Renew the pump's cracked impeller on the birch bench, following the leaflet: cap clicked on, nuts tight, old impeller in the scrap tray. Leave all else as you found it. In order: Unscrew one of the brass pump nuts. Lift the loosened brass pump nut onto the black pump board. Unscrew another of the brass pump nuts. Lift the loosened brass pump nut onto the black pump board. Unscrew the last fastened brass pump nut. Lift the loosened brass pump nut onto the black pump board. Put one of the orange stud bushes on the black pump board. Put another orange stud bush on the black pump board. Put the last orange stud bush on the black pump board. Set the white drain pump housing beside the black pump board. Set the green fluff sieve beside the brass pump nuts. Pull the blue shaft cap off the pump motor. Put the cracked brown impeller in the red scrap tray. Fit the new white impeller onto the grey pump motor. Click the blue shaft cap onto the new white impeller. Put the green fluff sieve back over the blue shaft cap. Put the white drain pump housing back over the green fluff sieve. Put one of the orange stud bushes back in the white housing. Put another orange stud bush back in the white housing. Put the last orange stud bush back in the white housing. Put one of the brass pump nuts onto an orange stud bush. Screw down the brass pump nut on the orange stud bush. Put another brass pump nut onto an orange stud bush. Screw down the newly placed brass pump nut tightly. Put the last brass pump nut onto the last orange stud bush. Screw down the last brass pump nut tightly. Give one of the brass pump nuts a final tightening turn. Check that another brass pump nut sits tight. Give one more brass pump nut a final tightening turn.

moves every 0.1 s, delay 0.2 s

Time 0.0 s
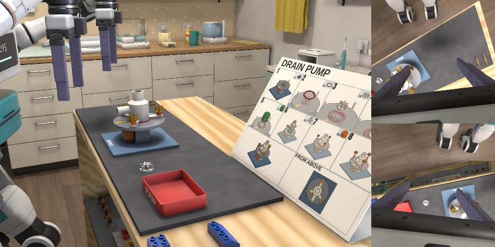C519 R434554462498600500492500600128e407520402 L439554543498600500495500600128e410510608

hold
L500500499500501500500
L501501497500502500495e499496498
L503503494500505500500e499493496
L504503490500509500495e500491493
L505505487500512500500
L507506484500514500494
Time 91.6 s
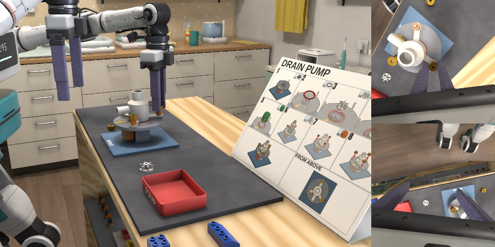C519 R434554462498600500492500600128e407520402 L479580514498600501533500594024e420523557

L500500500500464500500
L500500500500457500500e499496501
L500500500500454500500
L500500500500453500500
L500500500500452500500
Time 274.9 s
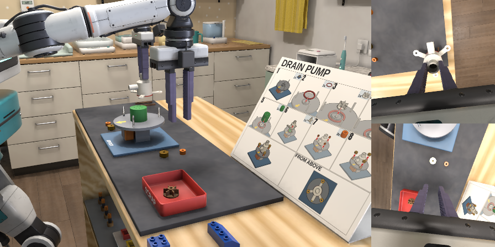C519 R496572465499600501587500550029e426518446 L459575605498600499461500592031e392523635

L500479490
L501481485
L502486480
L502491476
L502493475e508491489
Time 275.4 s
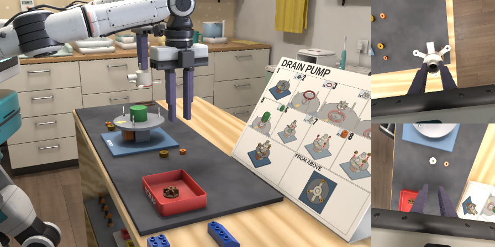C519 R496572465499600501587500550029e426518446 L459564600498600499461500592031e395518631

L502493475
L502493474
L501494474
L501494474
L502494474
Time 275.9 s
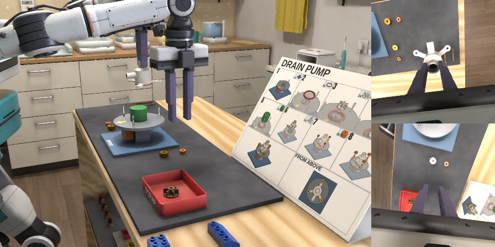C519 R496572465499600501587500550029e426518446 L460561585498600500461499592031e400514625

L503494474
L502494475
L502494475
L502494474e506489484
L502495474e504485483
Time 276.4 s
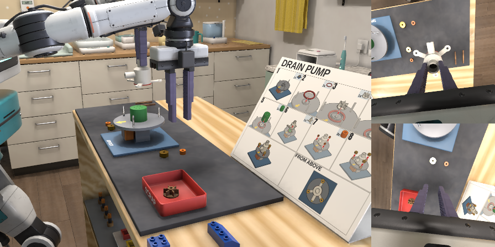C519 R496572465499600501587500550029e426518446 L461557571498600500461499592031e405511617

L501495475
L501495475
L501495475
L502495474
L502496474
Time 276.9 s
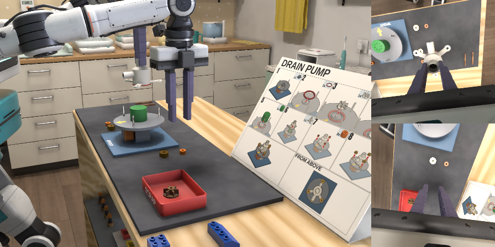C519 R496572465499600501587500550029e426518446 L462555557498600499461500592031e409506607

L502498474
L502499474
L501499474
L501500473
L501500473
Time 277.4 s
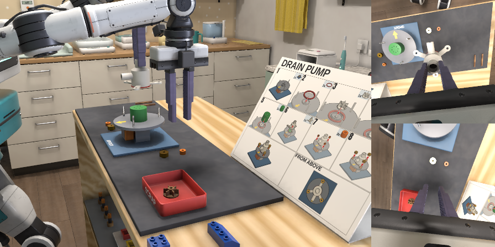C519 R496572465499600501587500550029e426518446 L463553542497600499461499592031e413505596

L501500474e503496478
L502501473
L502501473
L502501473
L503500474
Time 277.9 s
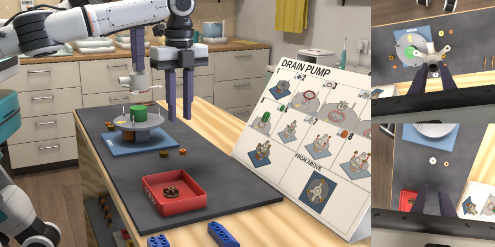C519 R496572465499600501587500550029e426518446 L464553527497600499461499592031e415504583

L502500474
L502501474
L502501475
L501502478
L501507485
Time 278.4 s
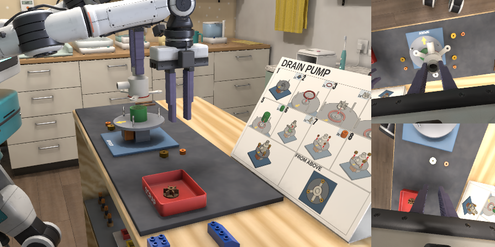C519 R496572465499600501587500550029e426518446 L465554512497600499461499592031e416505568

L501511491
L501511496
L501509499
L500507500
L500504501
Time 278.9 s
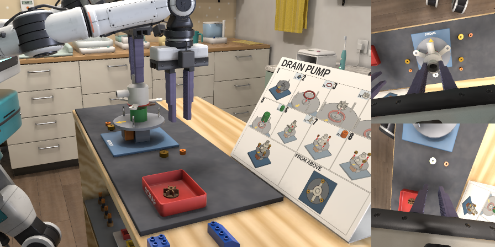C519 R496572465499600501587500550029e426518446 L466558506498600499461500592031e416507561

L500501501
hold
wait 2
L499500499
hold
L499501499500501500500
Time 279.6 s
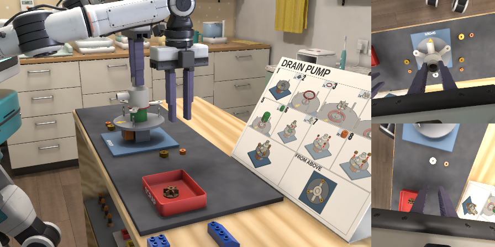C519 R496572465499600501587500550029e426518446 L466560506498600499461500592031e417508562

L500502500
L500503500
L500503500
L500503500
L500503501
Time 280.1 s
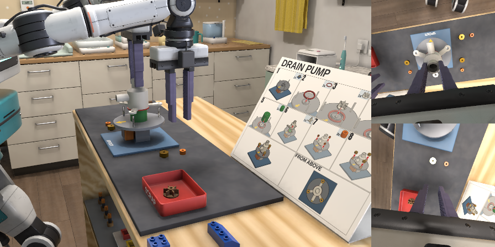C519 R496572465499600501587500550029e426518446 L465561506498600499461500592031e417508562

hold
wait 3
L500501500
L499503500
L499503500
L500503500
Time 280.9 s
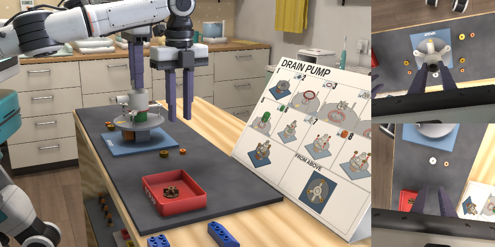C519 R496572465499600501587500550029e426518446 L465562506498600499461500592031e417509563

L500503500
L500503500
hold
hold
L500500499
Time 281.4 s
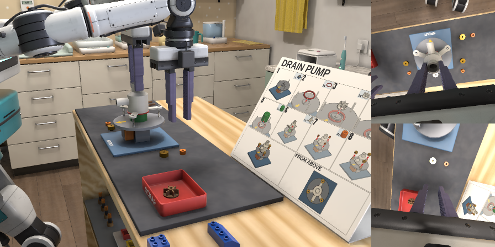C519 R496572465499600501587500550029e426518446 L465564506498600499461500592031e418510564

hold
hold
L500501500
L500502500
L500503501
L500505501
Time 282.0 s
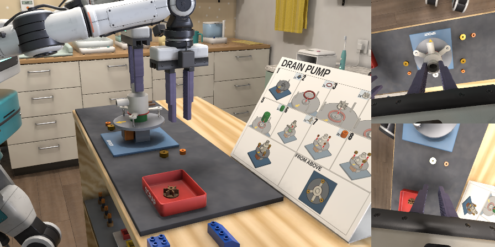C519 R496572465499600501587500550029e426518446 L465564506498600499461500592031e418510563

L500506500
L500506500
L500505500
L500505500
L500505500
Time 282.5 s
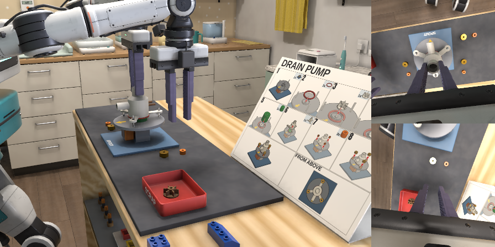C519 R496572465499600501587500550029e426518446 L465567506498600499461500592031e418511565

L501505500
L501504500
L500503500
hold
hold
